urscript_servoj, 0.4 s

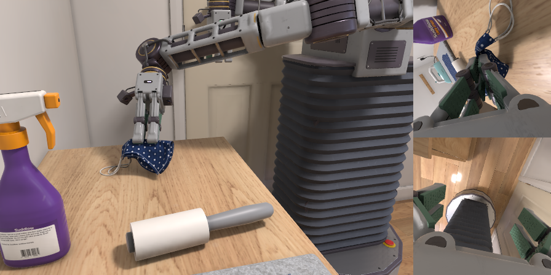R joints 94 23 -84 98 95 -97 76, 507 15 990, 0 0 -100, 0 -100 0, 112. L joints 87 25 -103 59 47 -96 23, 757 370 875, 17 76 -62, -16 -60 -78, 2. Torso joints 271. Camera 772 983 1098, -21 -91 -35, -97 23 0
servoj([1.6476, 0.3968, -1.4705, 1.7184, 1.6569, -1.6889, 1.3304]) # right
rq_move(0) # right
servoj([1.5128, 0.4445, -1.8038, 1.0321, 0.8254, -1.6829, 0.4035]) # left
rq_move(250) # left
set_torso([0.271])

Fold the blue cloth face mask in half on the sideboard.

servoj([1.4866, 0.4065, -1.8220, 1.0840, 0.8377, -1.7237, 0.4953]) # left
rq_move(255) # left
